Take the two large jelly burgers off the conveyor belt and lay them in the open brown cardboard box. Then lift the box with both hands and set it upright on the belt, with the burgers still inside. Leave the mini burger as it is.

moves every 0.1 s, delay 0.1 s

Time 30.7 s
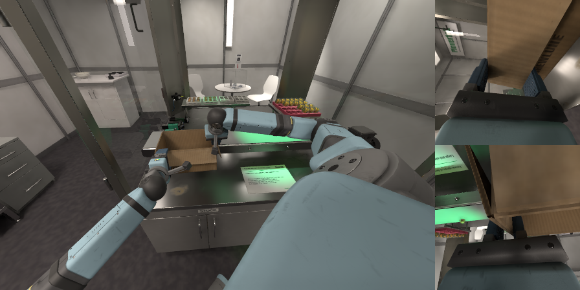C535 R497597398495588547401501486018e598569369 L445596367487517598502598483066e403605236

R474497543499499502500 L474497541e508480523
R473501543e467513509 L474501541e512480523
R473501543500499502500 L473502541500498500500e516479524
R473502542 L474503540e520479525
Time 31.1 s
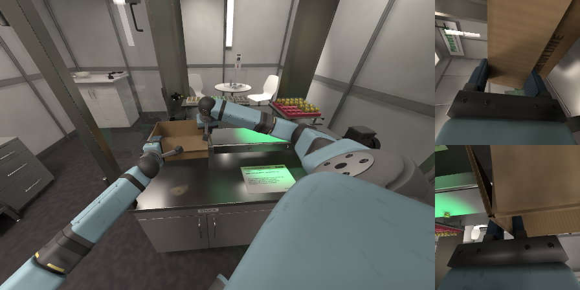C535 R486593415495588546401502485018e584576373 L435593384486517597503598483066e406595246

R473504542 L474504540e524477527
R478508535 L478508533e526481524
R485515523500500502500 L485515522e526490517
R493517512 L493519511500498500500e520497510
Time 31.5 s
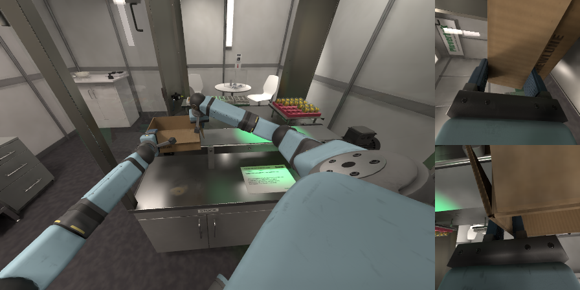C535 R475595432494588546401502484018e568580375 L424595401486517597503598483066e415586257

R498516505500500502500 L497518504e511499505
R500511501 L499512501e505500502
R500505500 L499505500
hold
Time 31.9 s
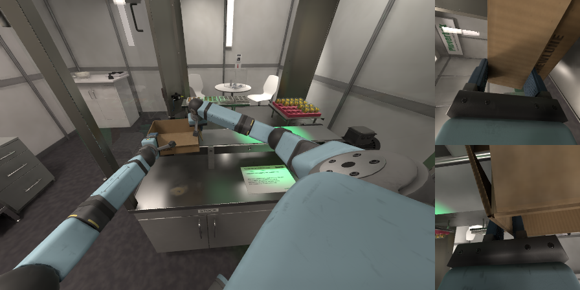C535 R473602436494588547401502483018e566582375 L422602404485517597503599484066e420585259

hold
L499503500499499500529
hold
R500502500
hold
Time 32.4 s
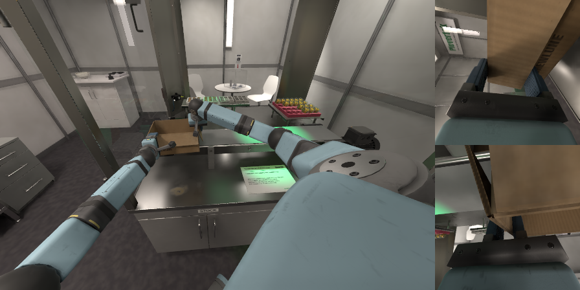C535 R473602436493588547401501484018e566582375 L422602404484517597503599484081e421585260

hold
hold
R499502501 L501499498
R499502509 L502496489e487511489
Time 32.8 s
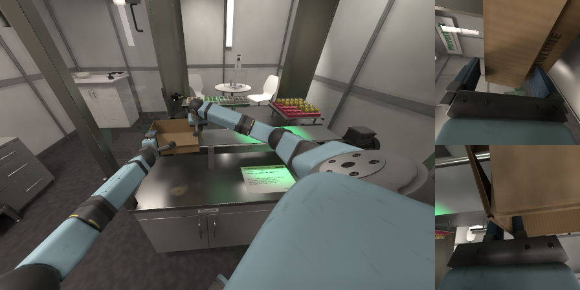C535 R473602436493588547401501484018e566582375 L422602404484517597503598483094e421585260

R498502518 L503493478e477519480
R498502522 L505488468
R498502521 L507482462
R498502522 L507478461e472517472
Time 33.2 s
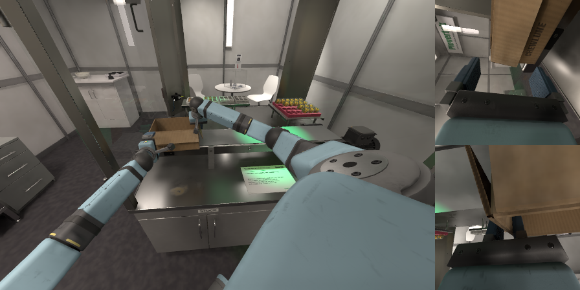C535 R473602443493588546401500484018e563582376 L424598393484518597503598483094e411592252

R498502522 L506476465e480515476
R498502521 L505480473
R498502518 L504486482
R499502511 L501494492
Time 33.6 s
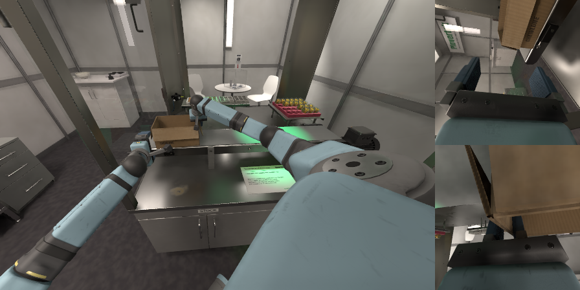C535 R472602453493588547401501484018e557580377 L427589378484518597503598483094e400598240

R500502504 L500498498
hold
hold
R500500500500500500500
hold
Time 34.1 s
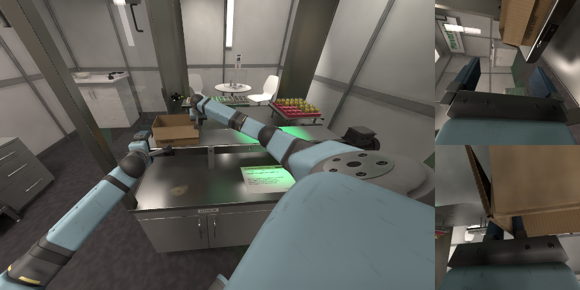C535 R472602454493588547401500484018e556580377 L427588377484517597503598483094e400598240

hold
hold
R500499500500500500500
hold
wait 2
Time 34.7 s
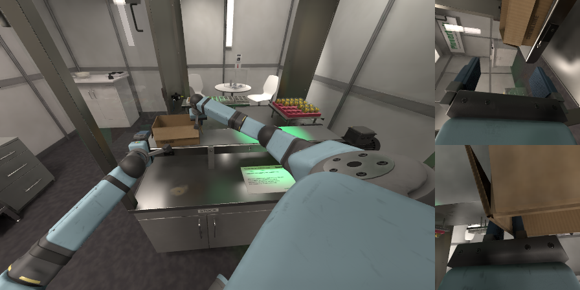C535 R472602454494588547401502484018e556580377 L427588377484517597503598483094e400598240

R500499500500500500500
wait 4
R500500500500500501534
hold
hold
R500500499500500500500
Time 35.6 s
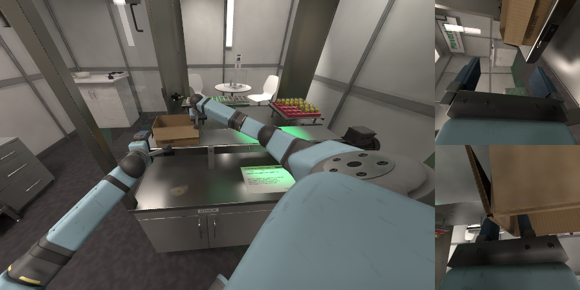C535 R472602454494588547401502484046e556580377 L427588377484517597503598483094e400598240

hold
hold
R500495500500500501500
R500484498499500502500
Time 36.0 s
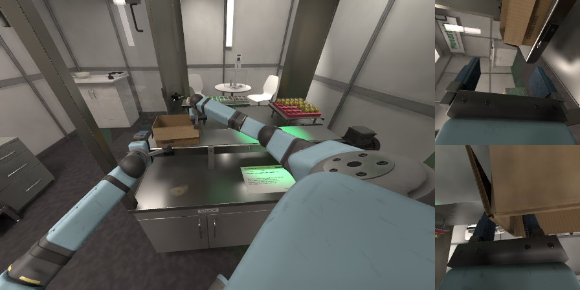C535 R472601454493588547401501484052e556580377 L427588377484517597503598483094e400598240

R501471494499500502540
R502460488500500500540
R503457480500500500540
R504462472500500500527
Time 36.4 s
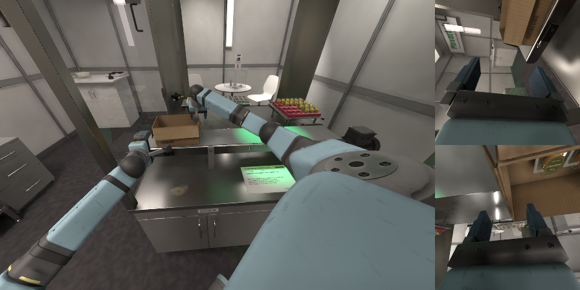C535 R472588450492588546401500484077e557577378 L427588377484517597503598483094e400598240

R505470471
R504478477
R502487485
hold
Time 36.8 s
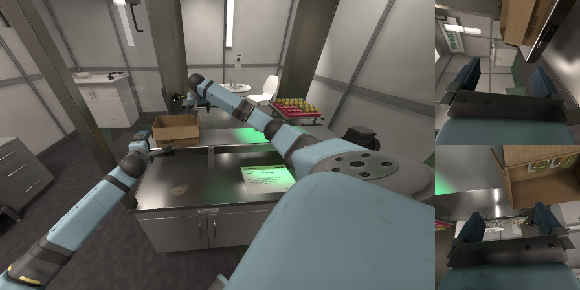C535 R474575439492588547401500484094e561574379 L427588377484517597503598483094e400598240

hold
hold
R500500500
hold
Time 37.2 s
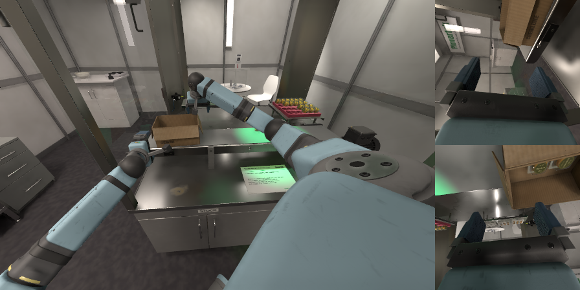C535 R474575438492588546401500484094e562574379 L427588377484517597503598483094e400598240

hold
hold
hold
hold
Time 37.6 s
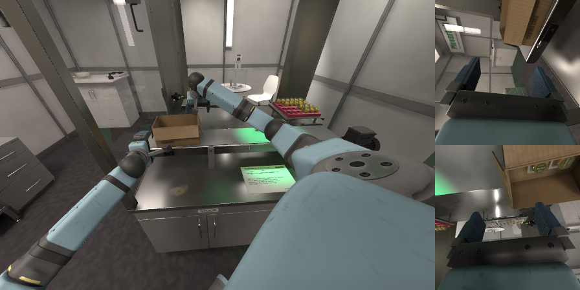C535 R474575438492588546401500484094e562574379 L427588377484517597503598483094e400598240

hold
hold
hold
hold
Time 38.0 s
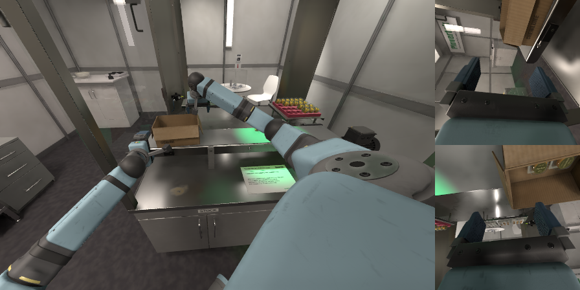C535 R474575438492588546401500484094e562574379 L427588377484517597503598483094e400598240

done
